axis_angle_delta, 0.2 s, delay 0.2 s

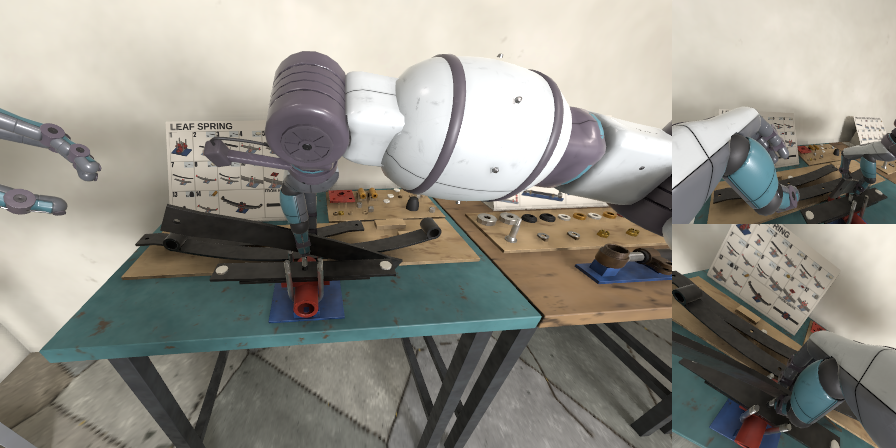R 653 25 133, -6 0 -100, 100 3 -6, 3, tips 22 45 152, 30 65 153, 7 70 154. L 599 314 277, 20 -73 -66, -93 7 -36, 47, tips 22 -25 153, 30 -91 155, 6 -93 154. Base. Head -4 31. Camera 269 -6 401, 85 -6 -52, -7 -100 0

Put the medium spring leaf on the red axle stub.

right position: -0.2 0.0 0.3; rotation: 0.06 0.81 -0.59 0.5; gripper: 0.0; thumb: 0.5 2.3 -0.9; index: -0.1 -1.0 -0.4; middle: 0.0 -1.6 -0.9
left position: -2.8 -4.1 0.2; rotation: -0.75 0.39 0.54 13.2; gripper: 5.0; thumb: 0.0 0.3 0.0; index: 0.0 -0.3 0.0; middle: 0.0 0.0 0.0
